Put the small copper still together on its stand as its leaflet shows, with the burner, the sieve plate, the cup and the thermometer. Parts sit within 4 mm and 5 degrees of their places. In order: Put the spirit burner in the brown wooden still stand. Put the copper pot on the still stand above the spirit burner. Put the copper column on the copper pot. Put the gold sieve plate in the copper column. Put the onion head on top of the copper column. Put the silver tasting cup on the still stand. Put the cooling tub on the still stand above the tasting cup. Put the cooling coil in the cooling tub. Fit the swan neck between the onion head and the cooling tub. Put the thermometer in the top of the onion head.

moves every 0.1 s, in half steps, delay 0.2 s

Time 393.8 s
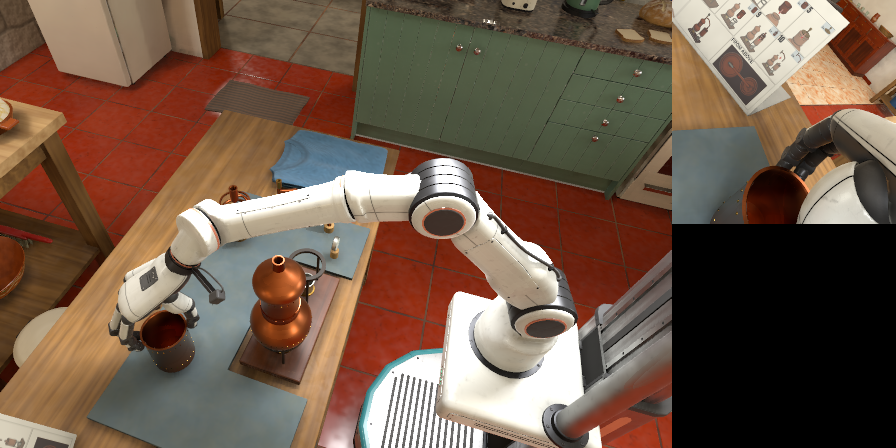C549 R422718358499600502409500459086t522508677i533616678m509616678r485557594l470556585e549619369

Rt501524499i499491499m499489498r500500496l500500496
Rt502533497i499486498m499485497l501500496
R501496502i499485498r500500496l501501496
R502490503t501532497i499483498m500484497r500500496l501501496
R504474502r500501496
R503458501r500501496l501501497
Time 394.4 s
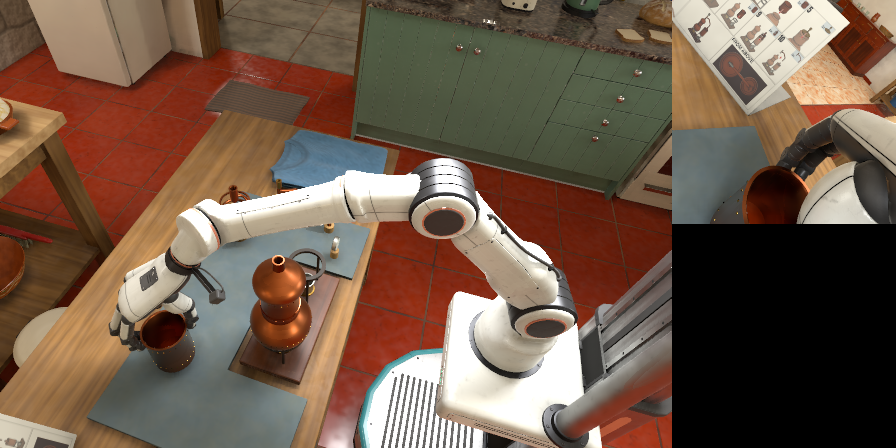C549 R423718359499600502409500459082t522512677i534614678m509615678r486557589l470556580e549619369

R501450502t502533496r500501496l500501497
R501454502
R501468502i498484498r500501496l500501497
R503486501
hold
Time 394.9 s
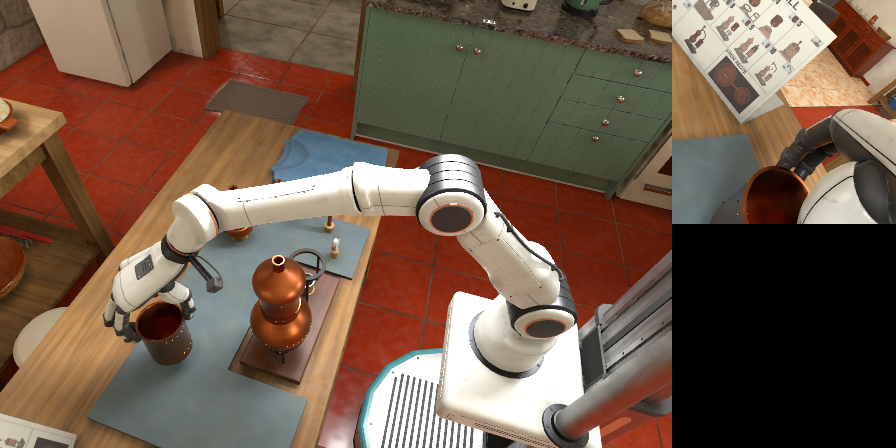C549 R422709359498600502409499459081t521512677i534614678m509614678r486558583l469558575e551616369

Rr500502498l500501498
hold
R503486501
R504474502r499502499
R506458506
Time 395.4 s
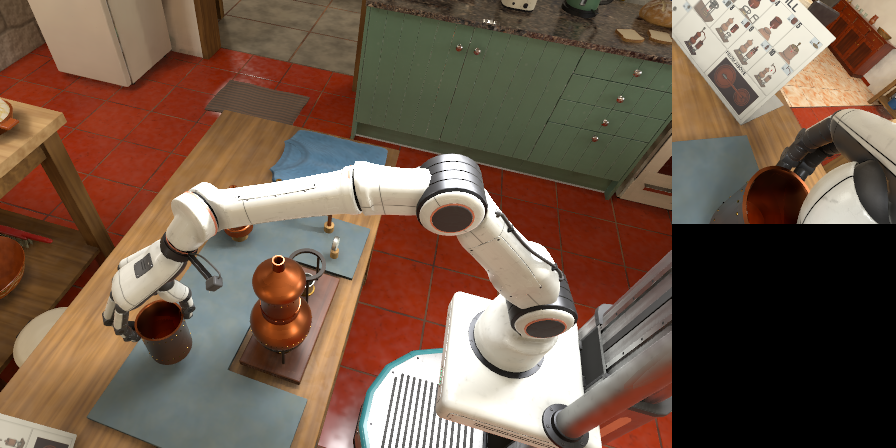C549 R423708359499600502409500459081t521512677i534614678m509614678r486560580l469559572e552616369

R512450514
R524444532
R539444554
R550460570
R555474578
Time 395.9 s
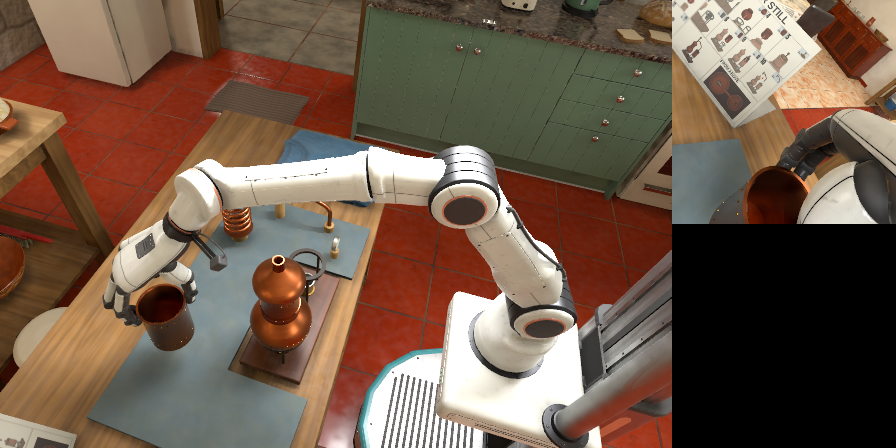C549 R426696364498600502409499459081t521512677i534614678m509614678r485561579l469559572e556613370

R564480580
R570478578
R574478573
R579478570
R585476561
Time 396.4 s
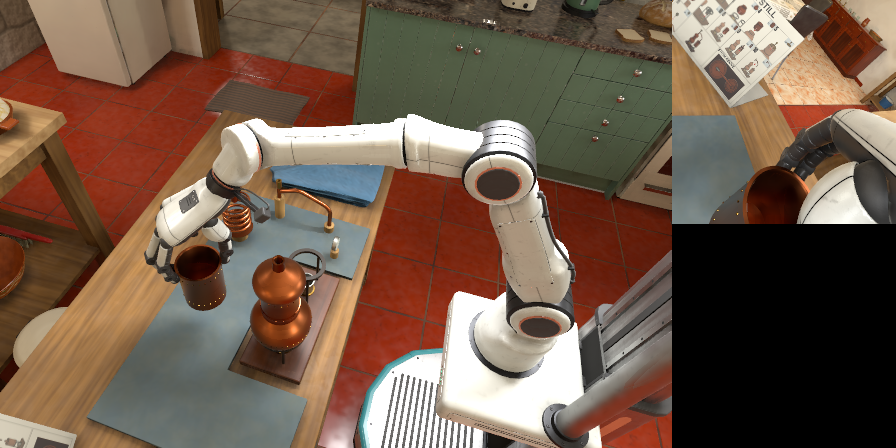C549 R442690384497600502409498459081t521512677i534614678m509614678r485561579l469559572e568605375

R593474556
R596474546
R597478536
R600480527
R600480519
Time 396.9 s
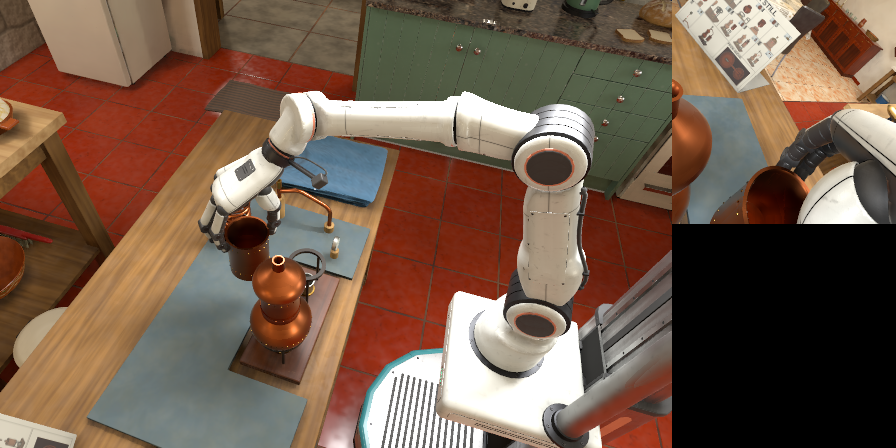C549 R466684400497600502409498459081t521512677i534614678m509614678r485561579l469559572e585597375

R599482515
R594488514
R569502509
R544516504
R521522503
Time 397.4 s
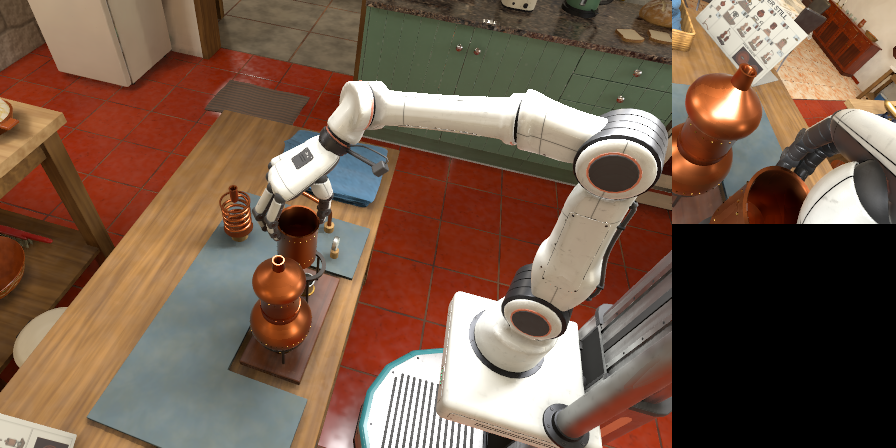C549 R492680405496600502409498459081t521512677i534614678m509614678r485561579l469559572e605592368

R508518502
R503510501501500497500
R502500499
hold
Rt503532497i497483498
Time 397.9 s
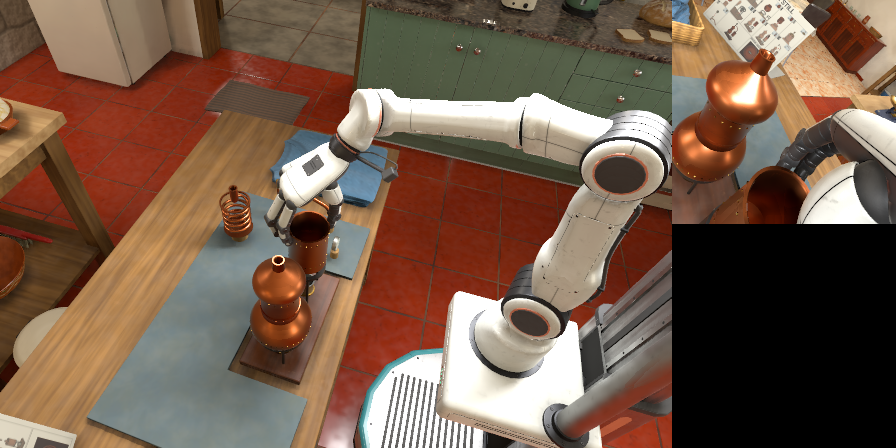C549 R496685405498600502409499459081t521512677i534614678m509614678r485561579l469559572e607592367

hold
hold
hold
R501498497
hold
hold
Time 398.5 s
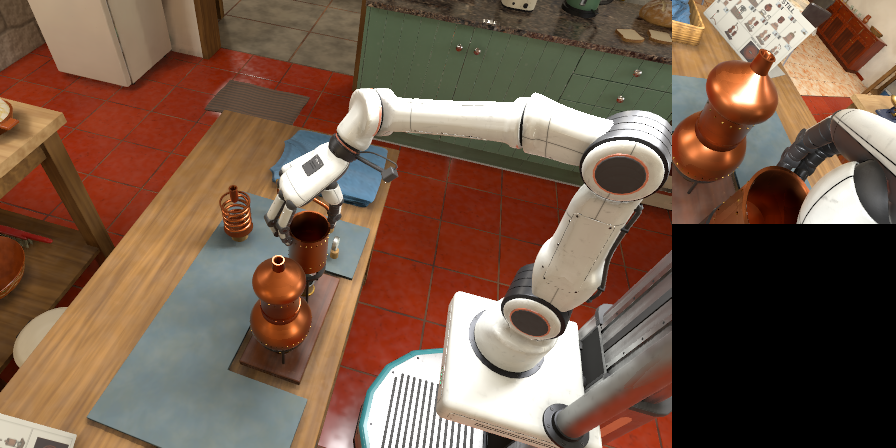C549 R496685405499600502409500459081t522512677i533614678m508614678r485561579l469559572e607592367

hold
R498502501
R497508502
R498516501
R500520500
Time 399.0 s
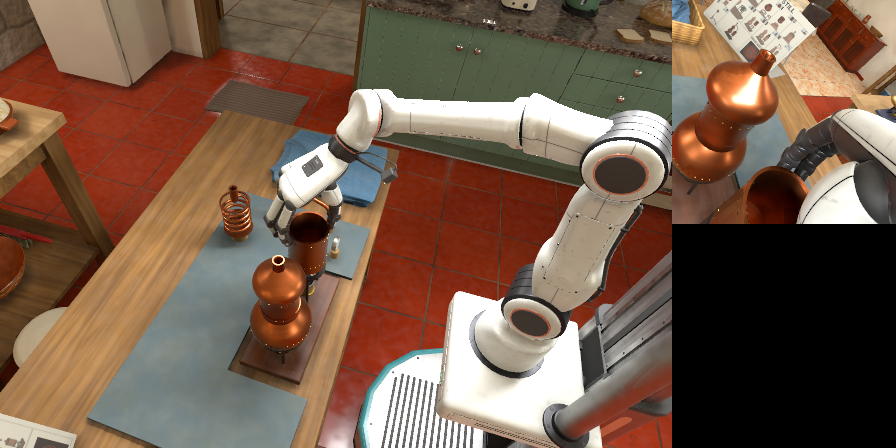C549 R495685405499600502409500459081t522512677i533614678m508614678r485561579l469559572e606592367

R500516500t501533496
R500508500501500502500
R502502499
hold
hold
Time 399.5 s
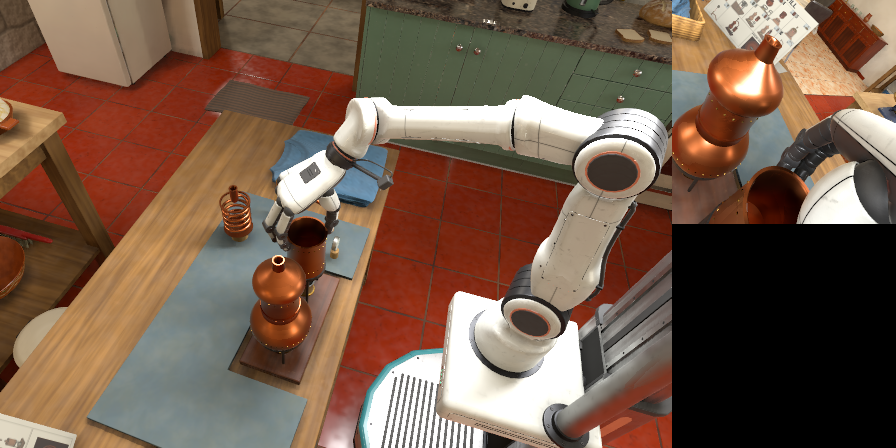C549 R495690405499600502409500459081t522511677i533614678m508614678r485561579l469559572e605592368

hold
Rt500517499i499492499m501492498
R500496500500500500500t499500500i500499500m500499500
R500494500t500499500i500501500m500501500
R502490499t500499500i500502500m500502500
R502486499t500499500i500503500m500502500
R502482499t500498500i500503500m500503500
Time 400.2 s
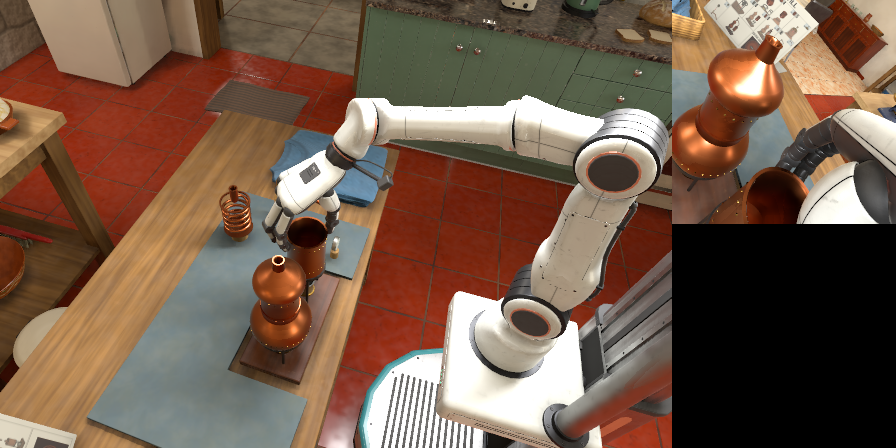C549 R495690405499600503409500459085t522509677i534615678m508615678r485561579l469559572e605592368

R501472502t500493500i500510500m500510500r500498505l501498504
R501464502t500488500i500515500m500515500
R503470501t500488500i500513500m500514500r500497510l501497508
R503480501t500496500r500499506l500499505
Rt500503500r500500505
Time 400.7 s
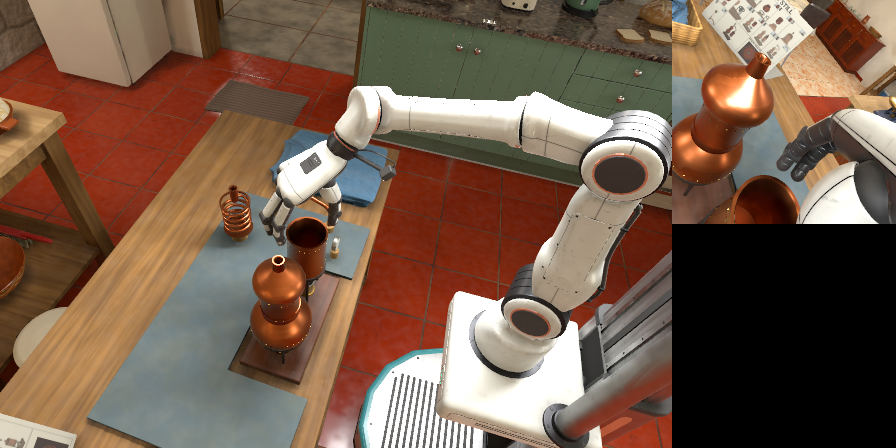C549 R495683405498600503409499459108t522499677i534629678m509628678r486559584l469557576e606592367

Ri500501500r500500503l501500502
Rr500500503l501500502
Rr500500503l501500502
R502496499r500499502l500500503
R503490501r500499502
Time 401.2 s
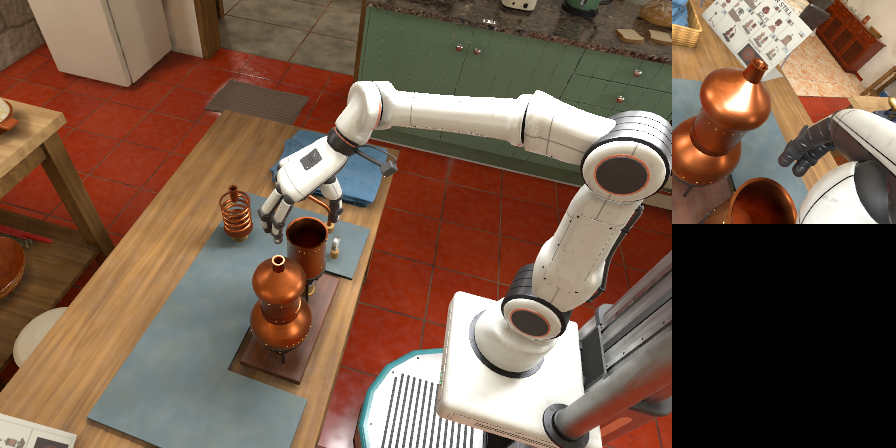C549 R495681405498600503409500459112t522499677i534633678m509633678r486558591l469556582e607592367

R501482502t499502500i500498500m500498500l501499502
R492476510500502500500t499504500l501499500
R480478521500506500500t499502500l501499500
R461498538498508501500t500505500i500496500m500495500
R442516554499512503500t500507500i500493500m500492500
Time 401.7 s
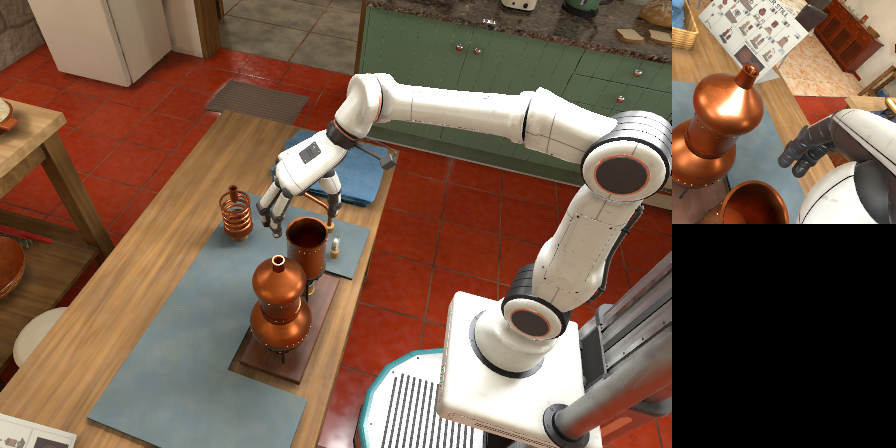C549 R493677407498600503408500460108t521502677i534631678m509632678r486557594l470555584e607592367

R432524563499514503500i500496500m500495500
R433520565499516503500t500507500i500497500m500497500r500500499l500500499
R431518566501516504500t500501500m500498500r500500501l500500501
R431518566502514506500t500505500i500493500m500492500r500500501
R431520566501514504500t500509500i500489500m500488500r500500501l500500501
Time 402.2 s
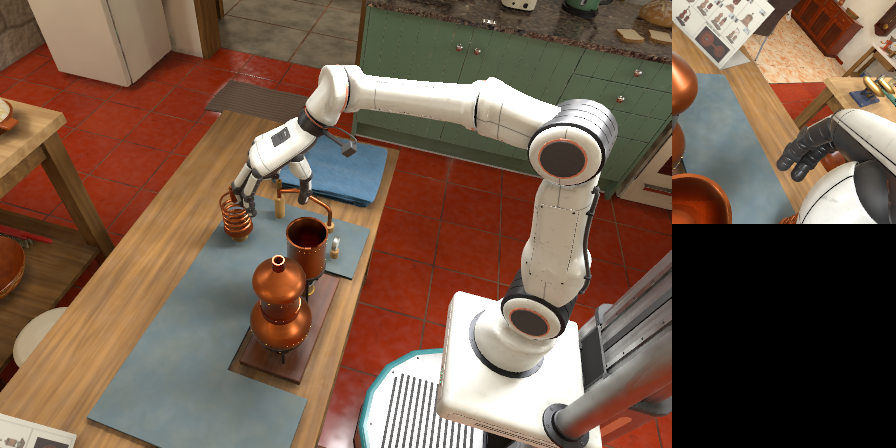C549 R476681422498600501404499472094t521510677i534626678m509625678r486557593l470555584e592595377

R432522567501516504500t500511500i500488500m500488500
R431522566502516506500t500511500i500488500m500488500
R435520561502514506500t500510500i500488500m500488500
R441516552502514506500t500509500i500488500m500488500
R450514544502512506500t500509500i500489500m500495500
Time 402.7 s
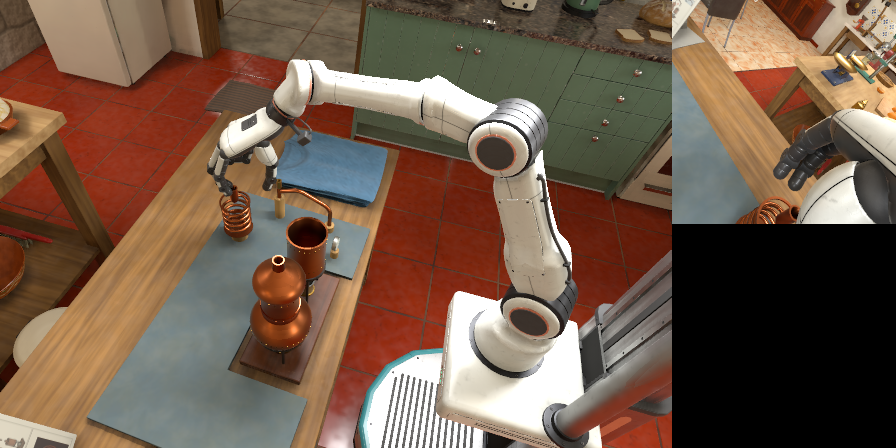C549 R457687440497600501401497485066t522522677i534610678m508609678r486557594l469555585e575605390

R469508528t500509500i500494500m500495500
R483504518502504503500t500502499m500497499r500500499l501500499
R494500509t501510498i499494499m500491498r500500496l501501497
Rt500502500i500499500m501499500r500500499l501500500
Rt500508499i500496499m500498499r500500499l500500499
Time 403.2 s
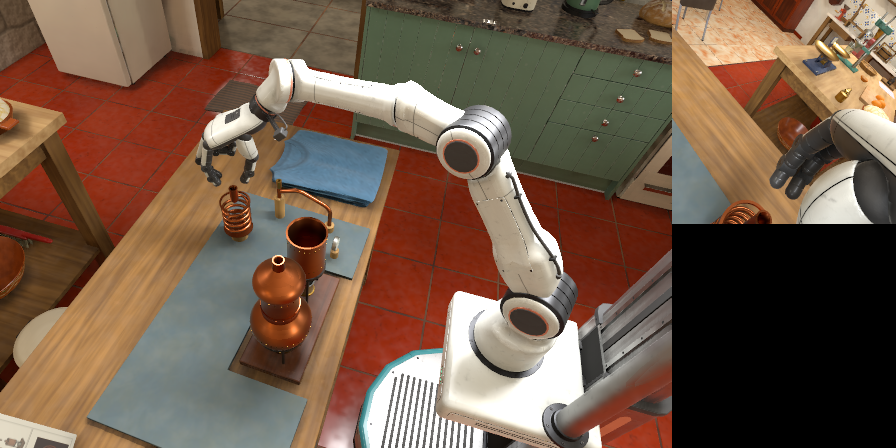C549 R446690450495600501400495492043t522533676i534598678m508598678r486557594l470555585e566613397

Rt499497501i501502500m500503501r500500502l500500502
Rt499498500l500500501
R502504499
R503512498
R503524498
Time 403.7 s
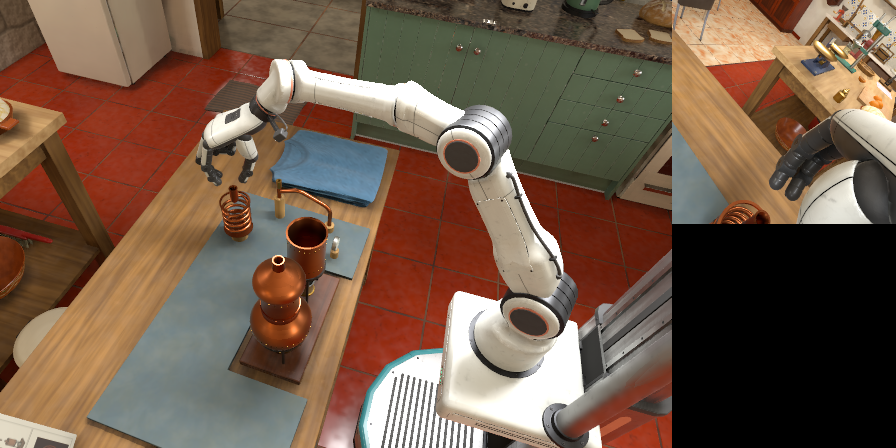C549 R446691450495600501400495492039t521536676i534596678m509597678r486557594l470555585e566613397

R502530499501500502500
R503532501
R503530501
R504524502
R504520499
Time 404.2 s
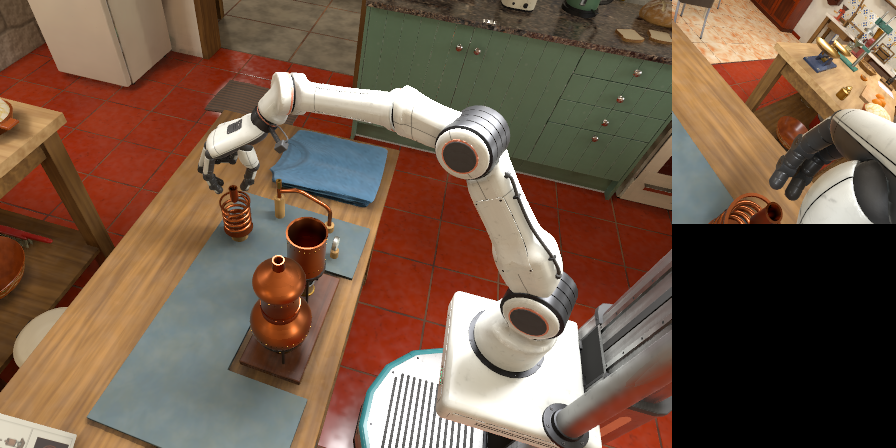C549 R447698450494600502400494492040t521536676i534597678m509597678r486557594l470555585e566614398

hold
R502500499
hold
Rt500504500i500496500m500495500
hold
Ri500496500
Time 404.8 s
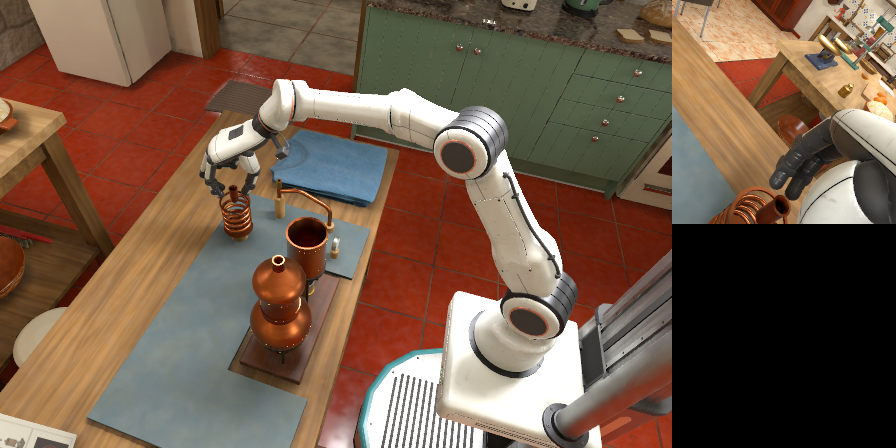C549 R447702450494600502400494492040t521536676i534597678m509597678r486557594l470555585e565614398

Rt500503500i500496500m500495500
Ri500496500
Rt500503500i500496500m500495500
Rt500503500i500496500m500495500
Rt500503500i500496500m500495500
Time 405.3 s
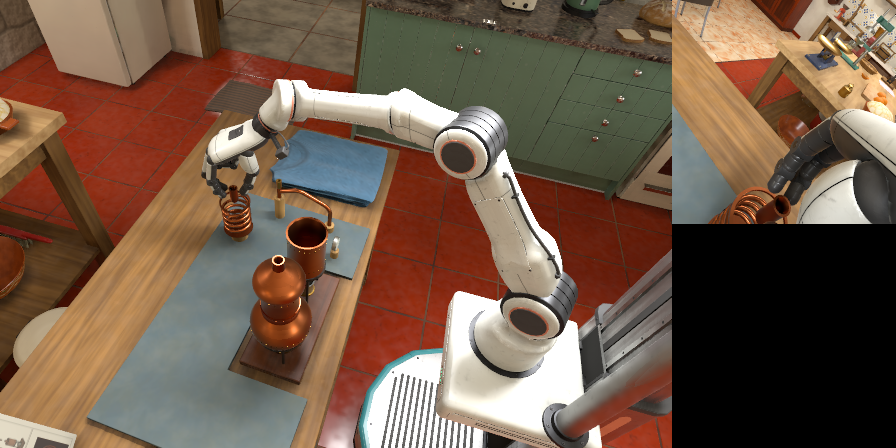C549 R447702450494600502400494492028t521541676i534590678m509589678r486557594l470555585e565614398

Rt500503500i500496500m500495500
Rt500503500i500496500m500495500
Rt500503500i500496500m500495500
Rt500504500i500496500m500495500
Rt500499500i500495500m500495500
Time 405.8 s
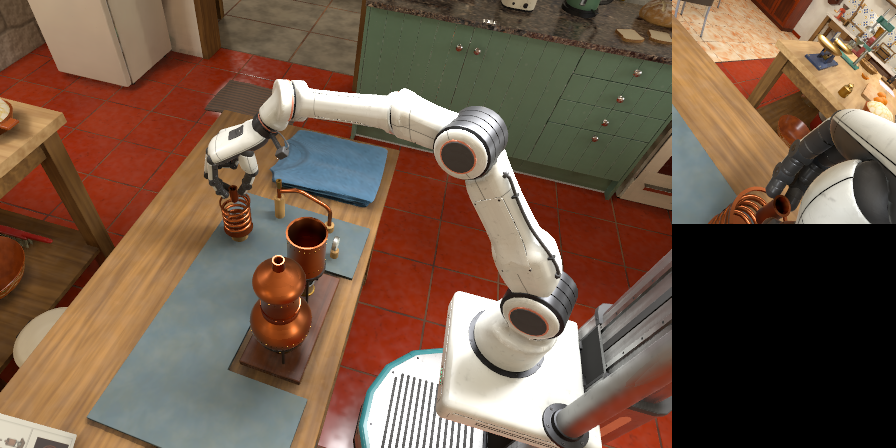C549 R447702450494600502400494492017t522545676i534584678m509582678r486557594l470555585e565614398

Rt499500500i499500500m501500500
Rt501511497i498496498m500496497r500500498l500500498
Rt502524493i498492496m499492495r500500496l501500496
Rt503531489i498487495m499487493r500500496l501501496
Rt503528490i498486495r500500496l501501496
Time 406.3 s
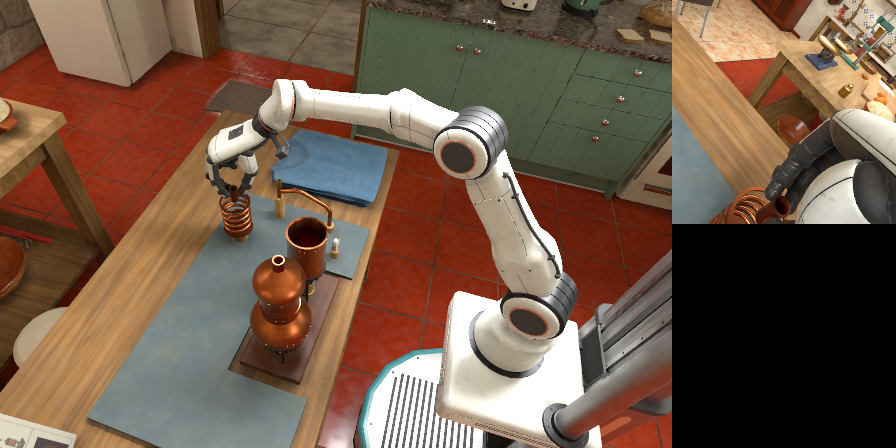C549 R447702450494600502400494492013t521545676i533581678m509578678r486557594l470555584e565614398

Ri497484495r500500496l501501496
Ri496484494r500500496
Rr500501496l501501497
Rm499489495r500501496l500501497
hold
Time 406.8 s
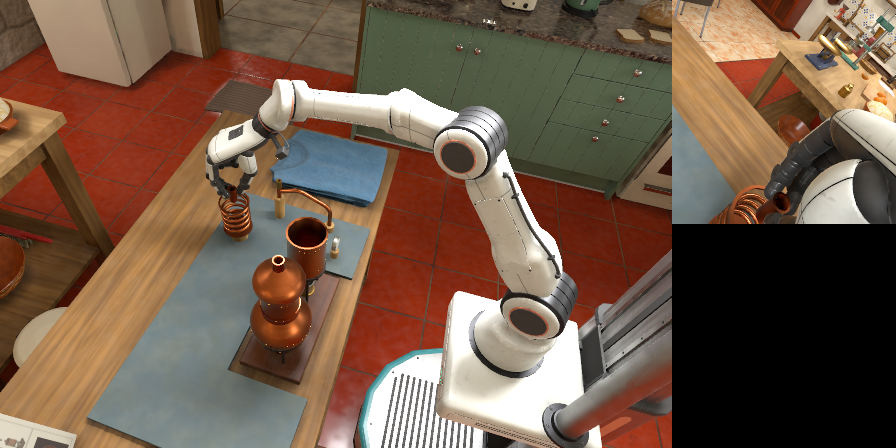C549 R447702450494600502400494492008t521550676i535582678m509576677r486557587l470557578e565614398

R502494499r499501496l500501497
R502488499
R502476496
R502458496r500502498l500501499
R502440496
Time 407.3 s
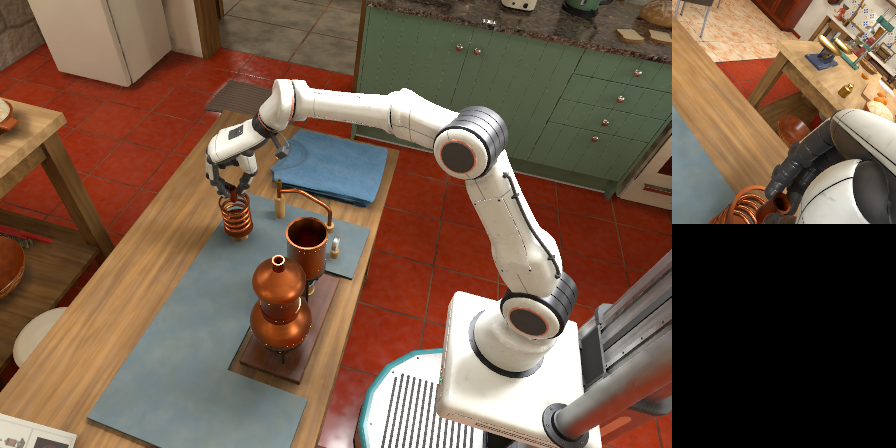C549 R447701450494600502400494492008t521549676i534582678m509576677r486558581l470558574e565614398

R501440497
R502456499r499502499
R500478500
R500490500
hold
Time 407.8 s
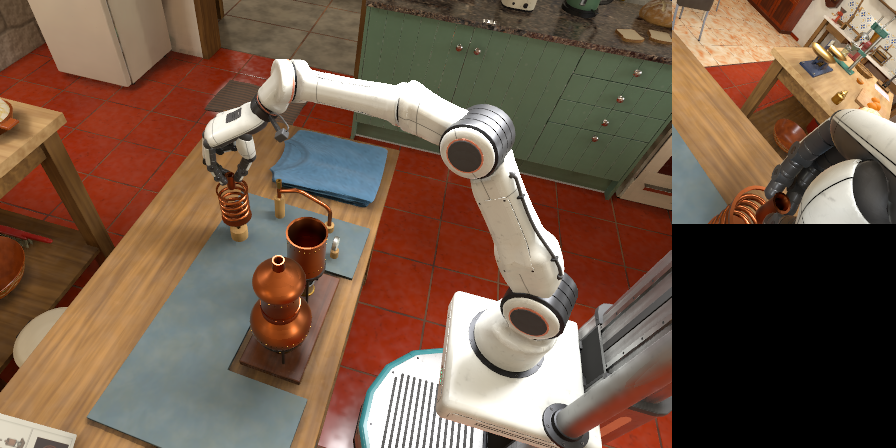C549 R447689449494600502400494492008t521549676i534582678m509576677r486560580l469559573e567612397

hold
R504486499
R506470498
R506448498
R508430494
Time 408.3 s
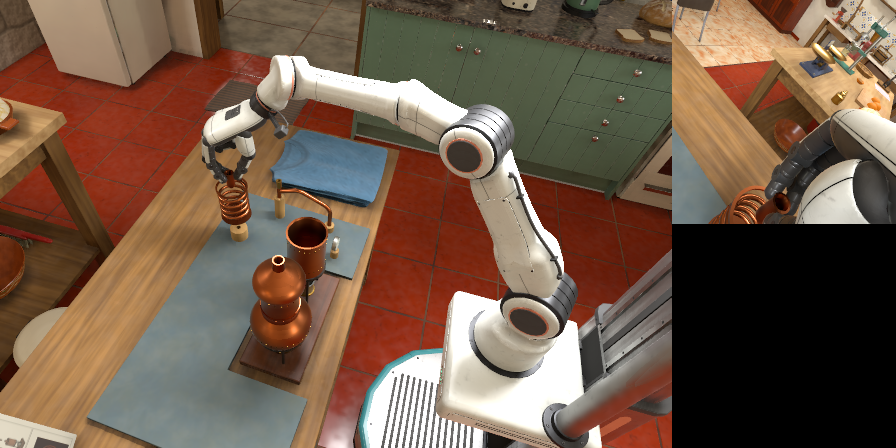C549 R447687450494600502400494492008t521549676i534582678m509576677r485561579l469559573e567612397

R514412486500502500500
R522404475
R536406464
R550412456500502500500
R559420451498502501500
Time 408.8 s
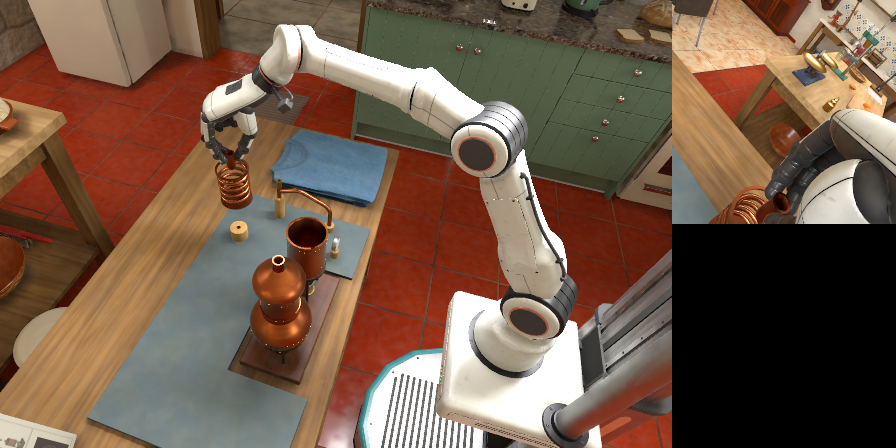C549 R450668447493600502400494493008t521549676i534582678m509576677r485561579l469559573e571608393

R562426449
R566434444499502498500
R572440439
R577450436499502498500t504526491i496483494m499491496
R579460435497502499500
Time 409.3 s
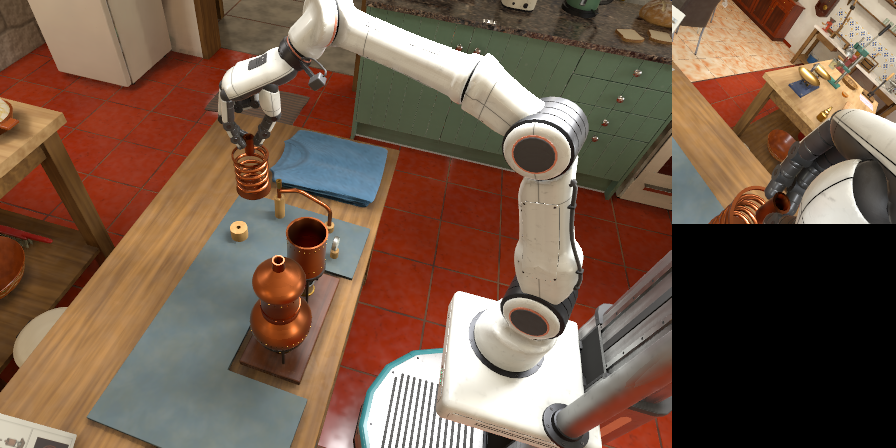C549 R465647434492600502400492495008t521549676i534582678m509576677r485561579l469559573e587597381

R580470429497502499500
R580480429499502498500
R575496435499502498500
R564514445
R544534461498500497500
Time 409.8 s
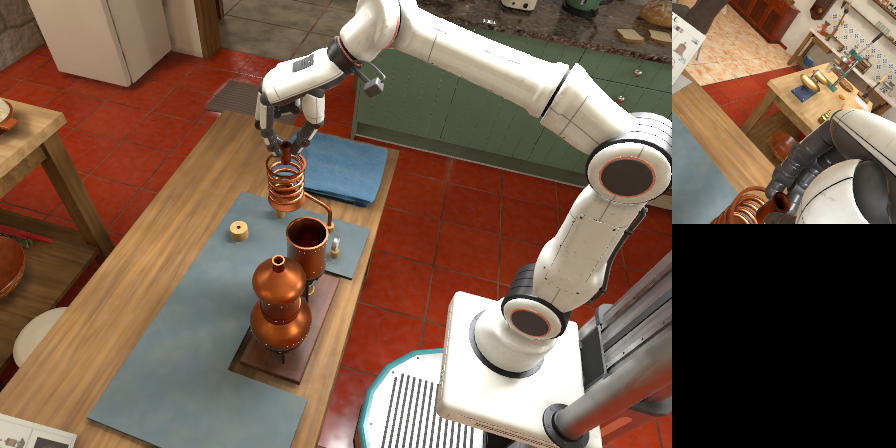C549 R486637416490600502400490498008t522550676i534582678m508576677r485561579l469559573e611592364

R522546478
R506544491
R503532498
R502516499i497482493
hold
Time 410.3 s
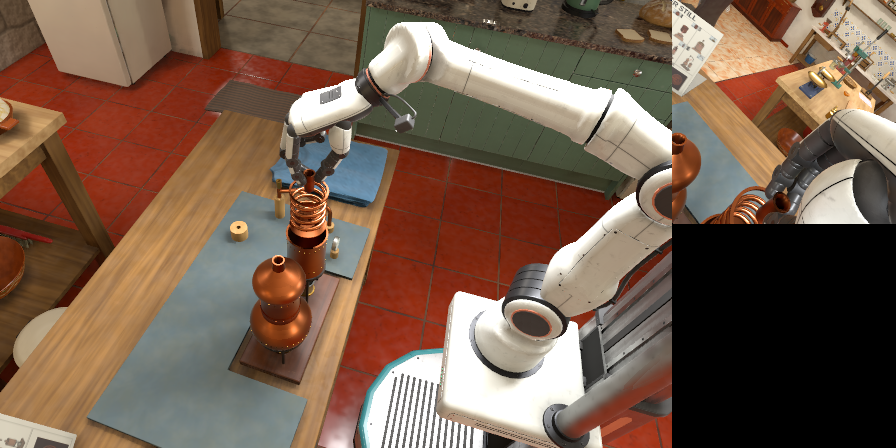C549 R496646406491600502400491499008t522550676i534583679m508575677r485561579l469559573e622593357

hold
hold
R501504502
R501514502
R501530502498502501500
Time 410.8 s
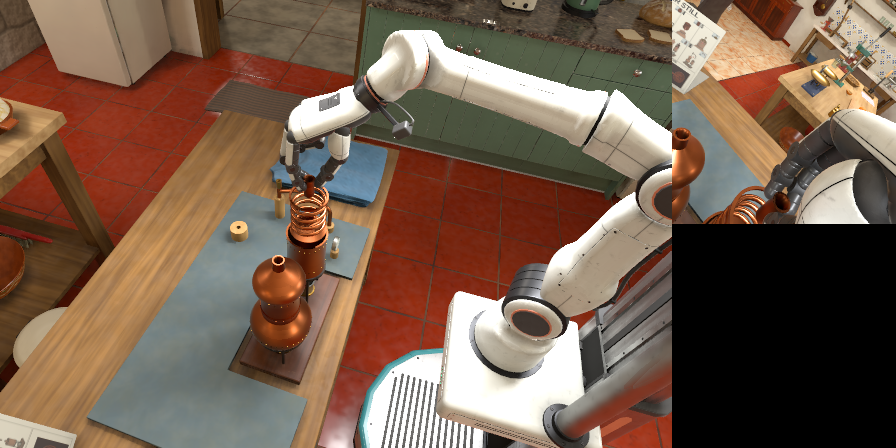C549 R496648406492600502400492499008t522550676i535582678m508575677r485561579l469559573e622592357

R500542500
R500548500
R500550500
R500550500i495482492
R499550498
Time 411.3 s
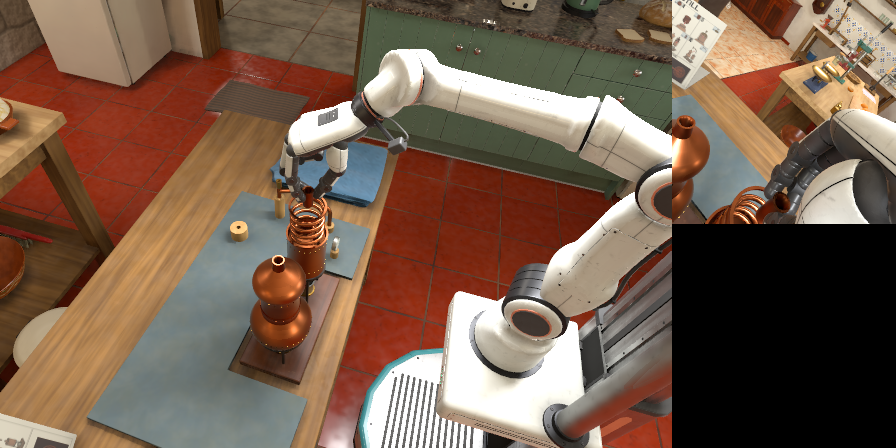C549 R496658406491600501400491500008t521550676i535582678m508575677r485561579l469559573e622592357

R500550500
R500548500
R503546501
R504542499
R503528501
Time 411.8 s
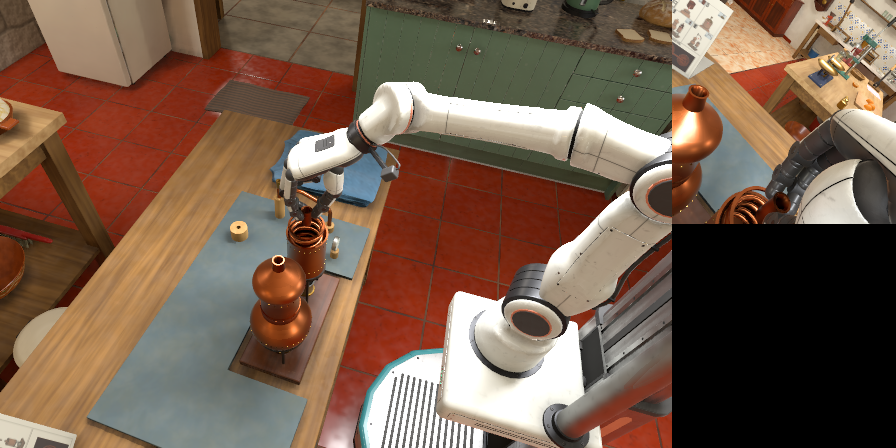C549 R495672406491600501400491500008t521550676i534582678m508575677r485561579l469559573e620592358

R501516502m500493497
hold
R500500500
hold
hold
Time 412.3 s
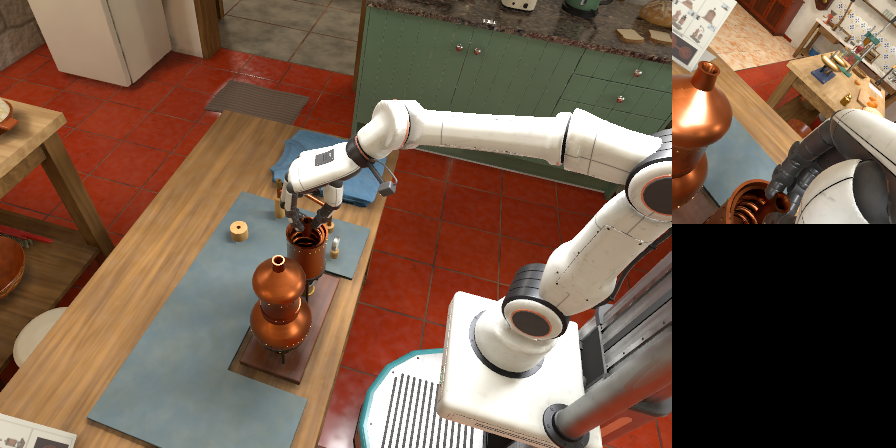C549 R496680406491600501400491500008t521550676i534582678m509575677r485561579l469559573e619592359

R501500502t502513496i498490497m500496498
R501498502t499500500i500499500m500499500
R501496502t500499500i500501500m500501500
R501494502t500499500i500501500m500502500
R503488501t500499500i500502500m500503500
R503484501t500498500i500502500m500503500
R503478501t500491500i500509499m500513500r500498505l501498503
R501472502t500489500i500513499m500517500l501497505
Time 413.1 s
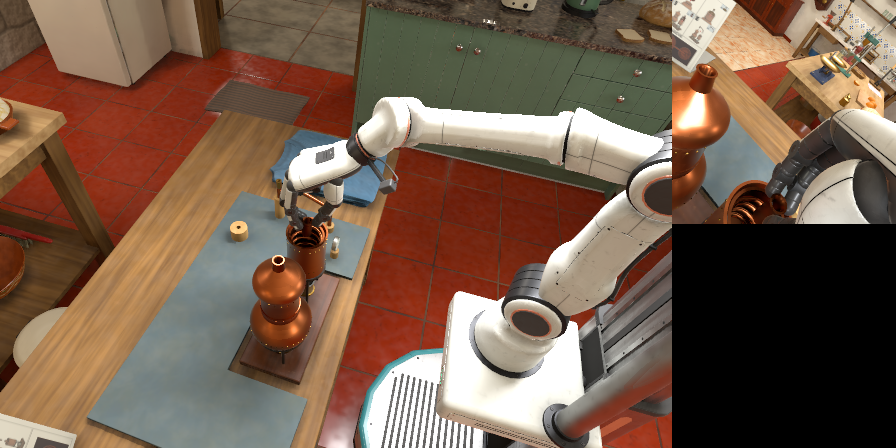C549 R496678407491600501400491500014t521547676i534585679m509578678r485561579l469559573e620592358

R501474502t500493500i499511499r500497510l501497508
R500484500i499503500
R500492500r500500505l500500504
Rr500500503l500500502
Rr500500503l501500502
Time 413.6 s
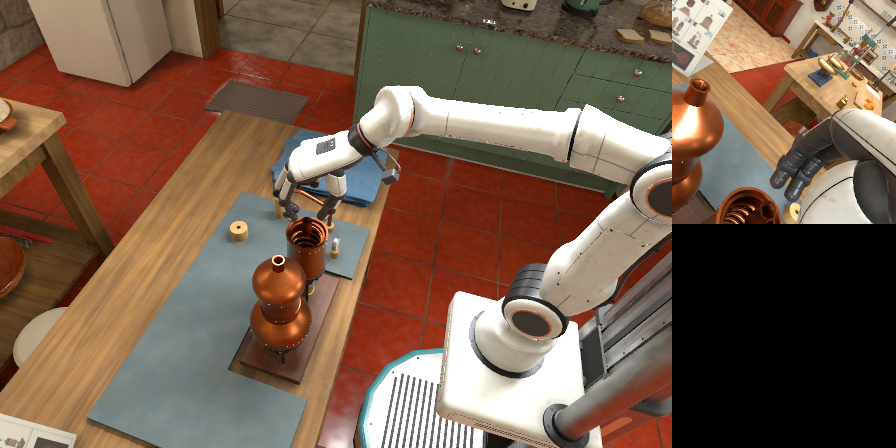C549 R496673407491600501400491500038t521537676i533597678m509595678r486557590l469556581e621592358

Rl501500502
Rr500499502l501500502
R501498504500504500500
R501496509499508503500
R502492518498516504500
R504490524498522504500
